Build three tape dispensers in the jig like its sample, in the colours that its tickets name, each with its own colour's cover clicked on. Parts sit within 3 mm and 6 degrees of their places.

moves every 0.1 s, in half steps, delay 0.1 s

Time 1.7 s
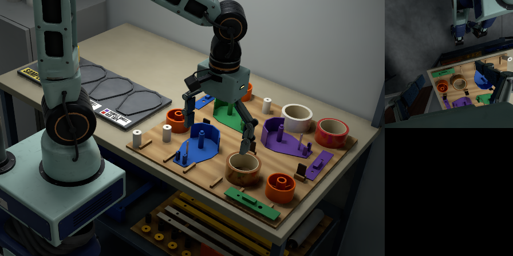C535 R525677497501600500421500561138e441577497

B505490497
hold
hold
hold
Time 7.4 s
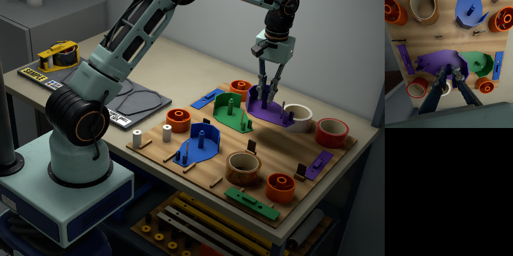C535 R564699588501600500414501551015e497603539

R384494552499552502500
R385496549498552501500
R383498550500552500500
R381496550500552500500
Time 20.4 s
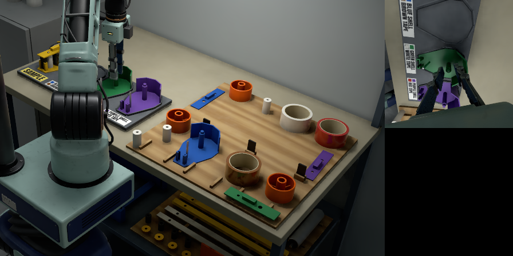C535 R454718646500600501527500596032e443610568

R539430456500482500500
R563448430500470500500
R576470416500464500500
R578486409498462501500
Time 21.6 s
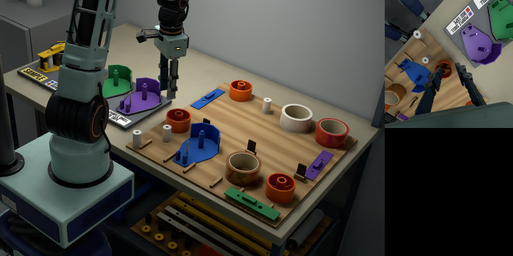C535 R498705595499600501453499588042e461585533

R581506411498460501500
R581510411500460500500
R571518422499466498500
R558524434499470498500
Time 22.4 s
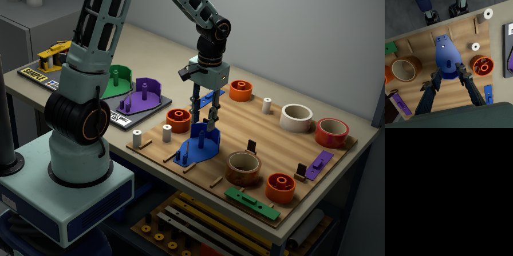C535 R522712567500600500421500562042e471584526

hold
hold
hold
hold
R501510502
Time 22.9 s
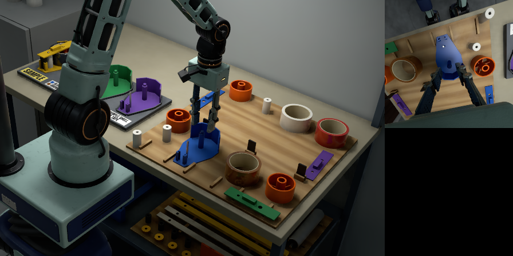C535 R522712567500600500421500562042e471584526

R499524504
R499540502
R500550500
R500544500
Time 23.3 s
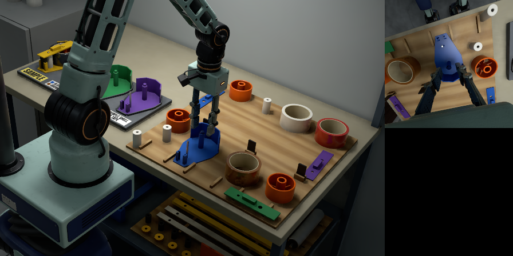C535 R522717568500600500421500562042e473586529

R500530500
R498516501
hold
hold
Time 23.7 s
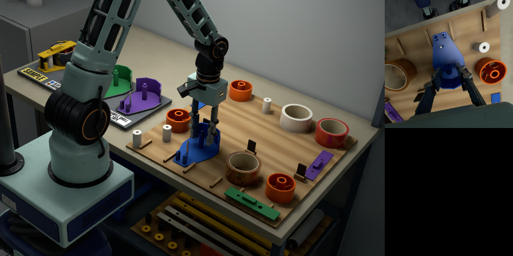C535 R522724568500600500421500562042e476588533

R500498500500500500460
R500500500500500500460
R500500500500500500460
hold
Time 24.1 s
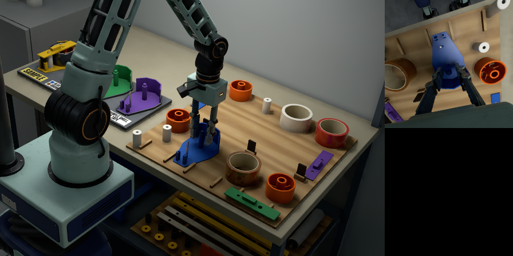C535 R522724568500600500421500562032e476588533

hold
hold
hold
hold
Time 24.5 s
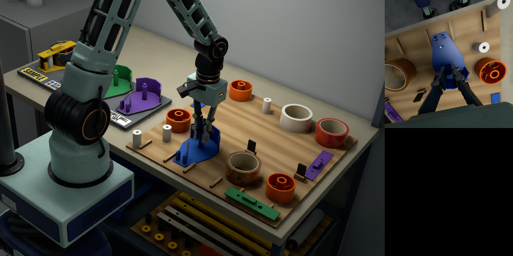C535 R522724568500600500421500562015e476588533

R500486500
R500466500
R500436500
R495414505
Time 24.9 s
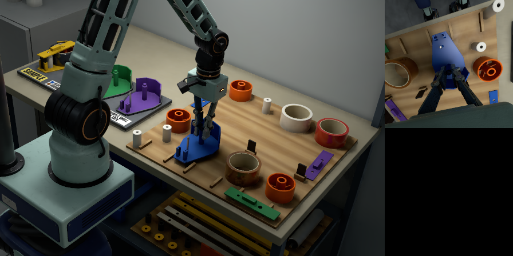C535 R522719568500600500421500562015e475587531

R475410528
R450420551
R429446572
R420470585
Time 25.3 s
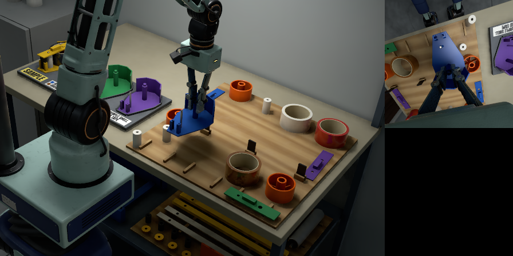C535 R515701575500600500421500562015e466582523

R417488588
R411496590
R413498589
R413498591
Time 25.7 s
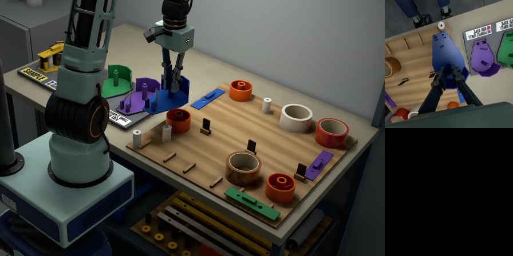C535 R496698595500600499421501562015e461583528

R413498589
R413498589
R414498587
R413498589
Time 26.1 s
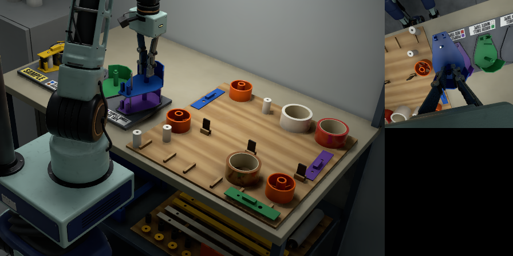C535 R478697614500600499421501562015e458586538

R411498590
R413498589
R415498588
R417498588
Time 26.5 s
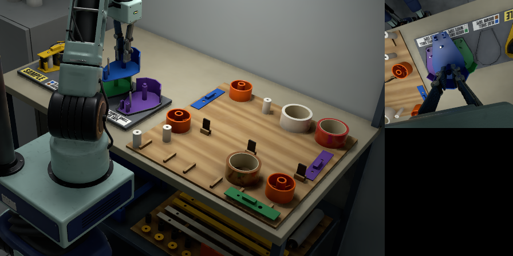C535 R459697634500600499421501562015e453594552

R418500585
R421502580
R426508577
R431518573
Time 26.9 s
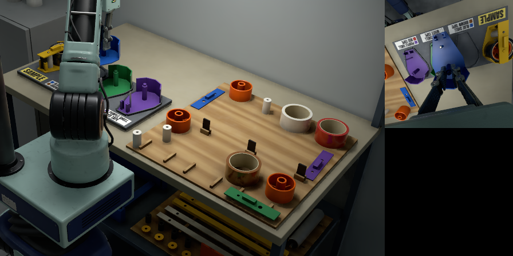C535 R441697652500600499421500562015e446606566

R441536562
R450552551
R471568531
R491576513
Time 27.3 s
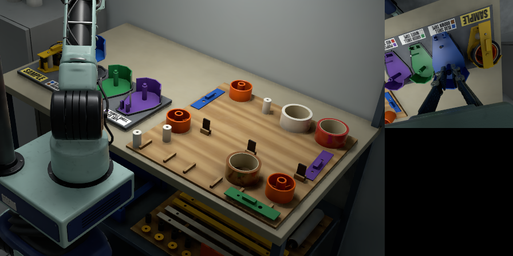C535 R429706665500600499421501562015e440624578

R501560502
R502540499
R500518500
R500504500
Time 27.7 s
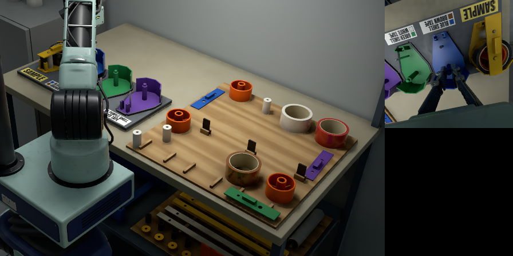C535 R428718666500600500421500562015e439629581

hold
hold
R502500499
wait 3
R500506500
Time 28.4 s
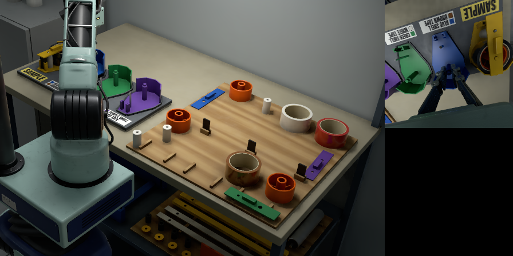C535 R429718666500600500421500562015e439629581

R500514500
R500520500
R500520500
R500512500
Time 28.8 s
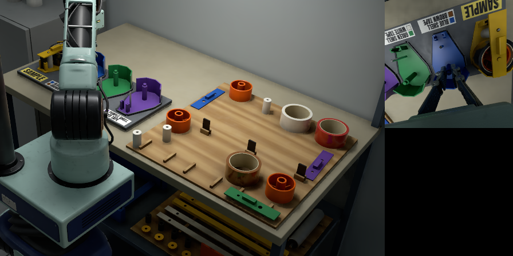C535 R428721666500600500421500562015e439630581

R502506499
hold
hold
R502500499500502500517
hold
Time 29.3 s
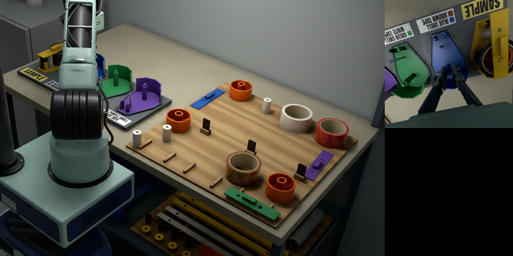C535 R428722666500600500421500562015e439631581

hold
hold
hold
hold
hold
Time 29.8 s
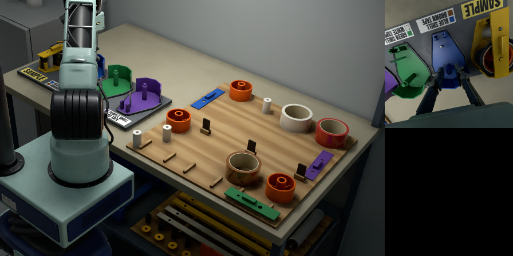C535 R429722666500600500422500562032e439630581

hold
R500486500
R501468498500500500504
R510440491
R521422479500500500505
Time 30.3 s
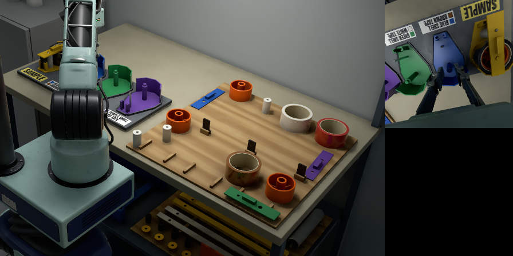C535 R429717665500600500422500562035e439629580

R547430453
R572452430502500499504
R584474416
R587488411499500498504
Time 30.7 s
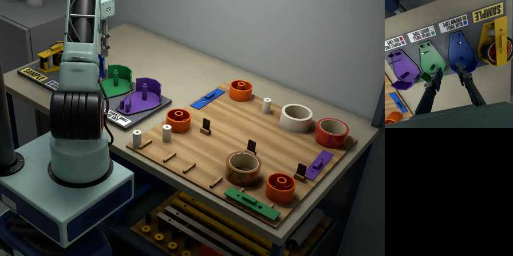C535 R441704654500600502422499562041e444612571

R587498411
R588500413499498498504
R588502413
R588502413499500498504
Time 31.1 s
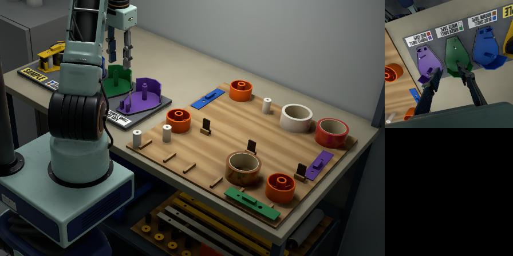C535 R460704634501600503421499562049e452597555

R590502412
R588502413499500498504
R588502413
R586502413499500498504
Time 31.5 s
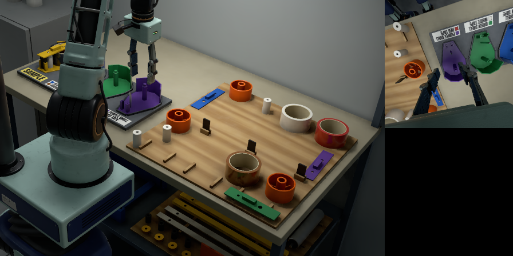C535 R479704615502600504421499562058e458588542

R588502413501500498500
R588502413499500498504
R588500413499500498500
R590502412499500498504
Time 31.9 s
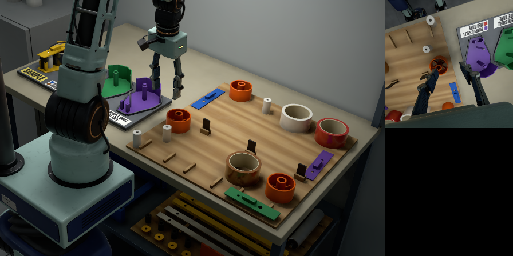C535 R498705595502600505421499562066e462584531

R588502413499500498500
R588502413499500498504
R590502412501500498500
R588502413501500498504
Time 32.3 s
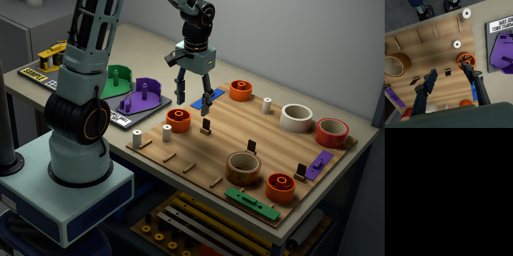C535 R517705576503600506421499561074e466582523

R586502415
R590502412499500498504
R590504412
R588502413501502498504
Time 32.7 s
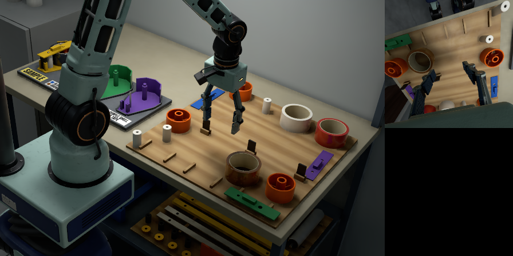C535 R536706557504600507421499561082e472582519

R586502415
R588502413501500498504e543516496
R590506412e548520495
R586510415499500496503
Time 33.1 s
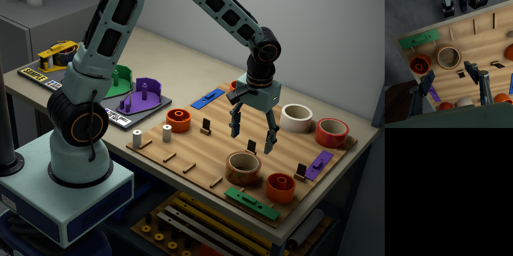C535 R555706537505600508421499561090e481585517

R582518421501500496500
R568524433
R544528456
R521526479
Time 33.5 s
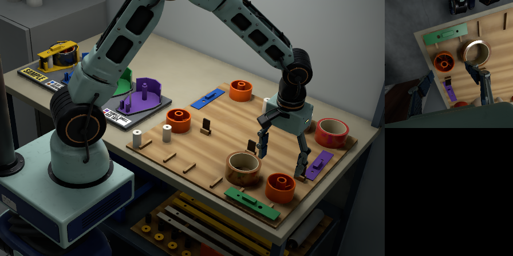C535 R571710521506599509421499561094e493591514

R507514494
hold
hold
hold
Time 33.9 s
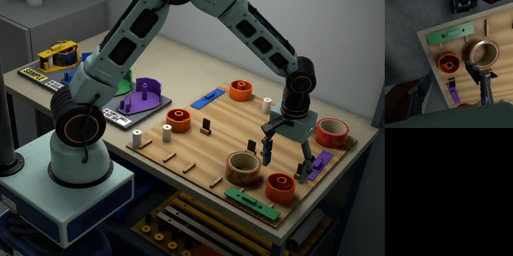C535 R573713520506599508421500561094e497593513

hold
R500512500
R498526501
R498542501
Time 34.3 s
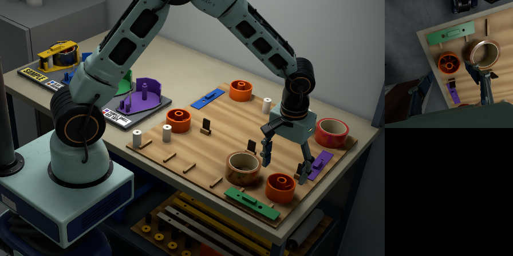C535 R573715520507599508421500561094e497593513

R500552500
R500546500
R498532501
R498514501
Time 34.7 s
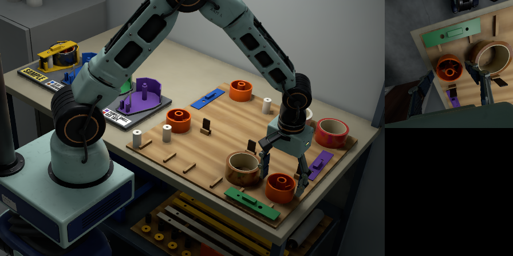C535 R573724520506599508421500561094e502597514

hold
hold
R500498500500500500460
R500500500500500500460
R502500499500500500460
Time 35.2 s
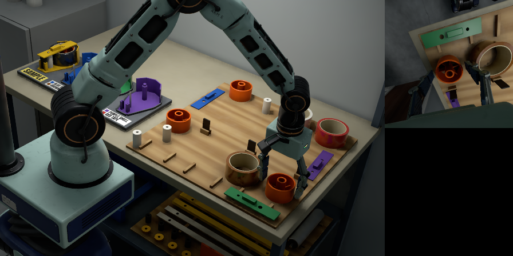C535 R572725520507599508421500561091e503597514

R500500500500500500460
R500500500500500500460
R500500500500500500490
R500500500500500500490
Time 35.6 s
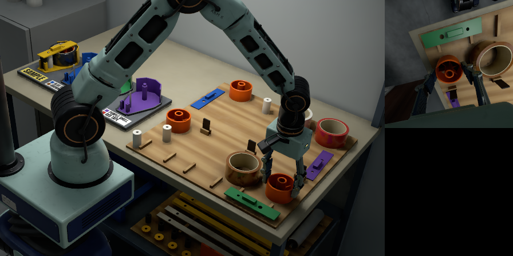C535 R572725520507599508421500561073e503597514

R500500500500500500490
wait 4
R500486500
R500466500
R500434500
R496412507
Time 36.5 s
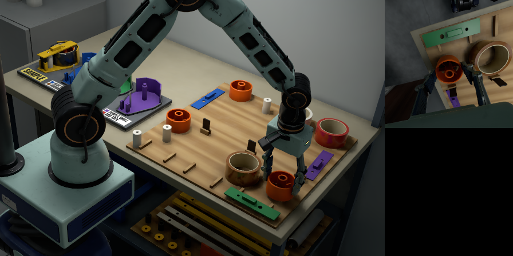C535 R572722520507599508421500561073e501596514

R473410530
R448422558
R429448578
R419472587
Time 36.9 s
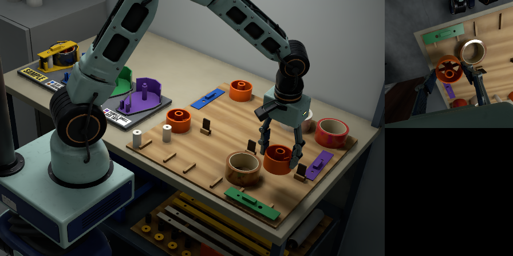C535 R567704526507599509421500562073e488588514

R416488592
R416494592
R416498592
R414500593
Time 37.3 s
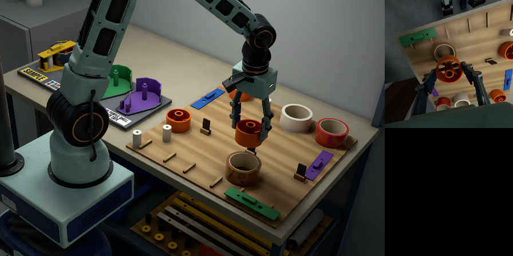C535 R549699546507599508421501562073e475583515

R414498593
R416496592
R415496595
R416498592
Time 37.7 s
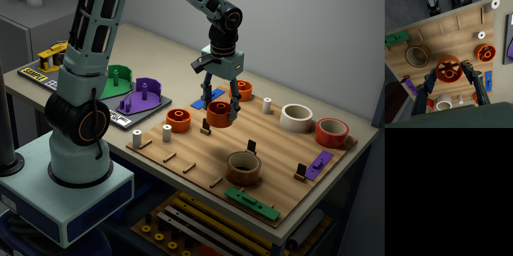C535 R530699567507599508421500562073e467581518

R415498595
R414498593
R416498592500500500500
R416498592
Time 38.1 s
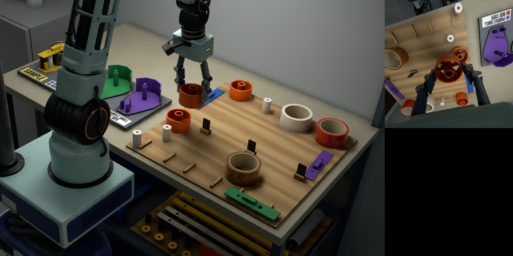C535 R512699588507599508421500562072e463582523

R417500590
R419500589
R424502586
R429508578
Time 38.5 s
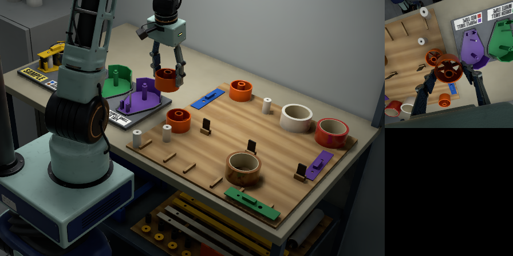C535 R494698608507599508421501562072e461584532

R435518570
R443528562
R462532542
R483530519
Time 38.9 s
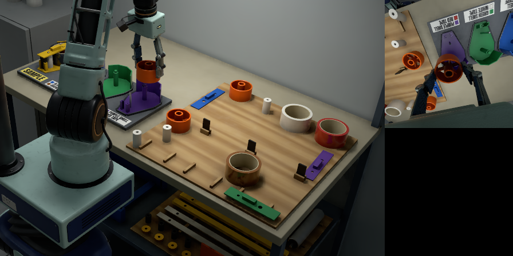C535 R480702624507599508421501562072e458590544

R497516505
R500504500501500502500
hold
hold
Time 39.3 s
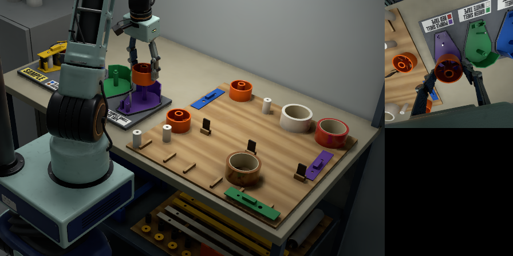C535 R477706626507599508421500562072e458591547

hold
R500502500
R500508500
R502512501
R502512501
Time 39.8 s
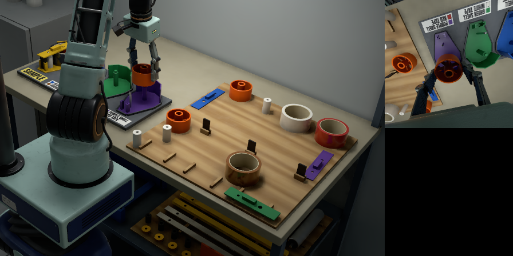C535 R477707626506599508421500562072e458592547

R502510501
R501510502
R500512500
R500512500
